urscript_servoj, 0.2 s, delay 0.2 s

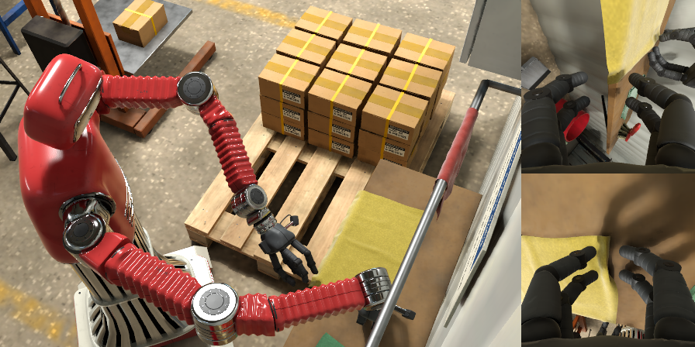R joints 104 54 -103 52 -72 76 -49, 653 -512 24, 18 17 -97, -68 -69 -25, 28, tips 18 -22 147, 18 22 147, -18 22 147, -18 -22 147. L joints 100 -16 -113 74 -136 21 77, 513 -365 8, 34 -77 -54, 40 -40 83, 51, tips 18 33 147, 18 -34 146, -18 -33 146, -18 33 146. Torso joints 334. Camera 327 -979 1352, 11 58 -81, 96 -28 -8
servoj([1.8155, 0.9386, -1.7995, 0.9123, -1.2485, 1.3350, -0.8597]) # right
rq_move(198) # right
set_thumb([0.018, -0.022, 0.147]) # right
set_index([0.018, 0.022, 0.147]) # right
set_middle([-0.018, 0.022, 0.147]) # right
set_ring([-0.018, -0.022, 0.147]) # right
servoj([1.7491, -0.2739, -1.9791, 1.2872, -2.3744, 0.3623, 1.3473]) # left
rq_move(153) # left
set_thumb([0.018, 0.033, 0.147]) # left
set_index([0.018, -0.034, 0.146]) # left
set_middle([-0.018, -0.033, 0.146]) # left
set_ring([-0.018, 0.033, 0.146]) # left
set_torso([0.334])

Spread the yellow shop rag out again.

servoj([1.8168, 0.9395, -1.7991, 0.9134, -1.2487, 1.3357, -0.8594]) # right
rq_move(199) # right
set_thumb([0.019, -0.022, 0.147]) # right
set_ring([-0.018, -0.023, 0.147]) # right
servoj([1.6458, -0.2392, -1.8542, 1.2877, -2.3317, 0.4458, 1.1459]) # left
set_middle([-0.018, -0.033, 0.147]) # left
set_ring([-0.018, 0.033, 0.147]) # left
